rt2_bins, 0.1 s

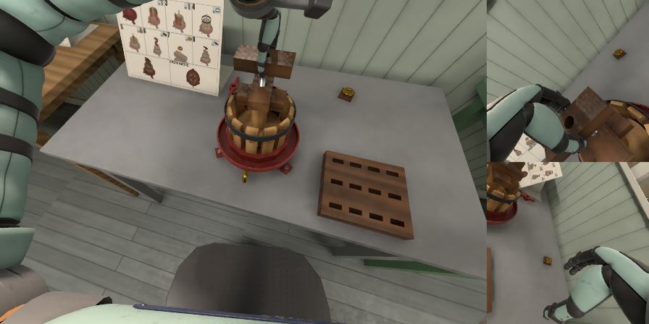R 435 -387 365, 8 -19 -98, 93 37 0, 61, tips 12 3 104, 20 76 106, 5 76 106. L 515 -10 296, 1 1 -100, -98 20 0, 39, tips 12 -13 104, 20 -65 105, 5 -65 105. Base. Camera 185 4 499, 46 5 -89, 7 -100 -2

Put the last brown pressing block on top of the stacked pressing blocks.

0 128 128 128 128 128 128 63 128 128 128 128 128 128 128 128 128 127 128 122 128 128 128 179 128 128 128 128 128 128 128 128 128 128 128 128
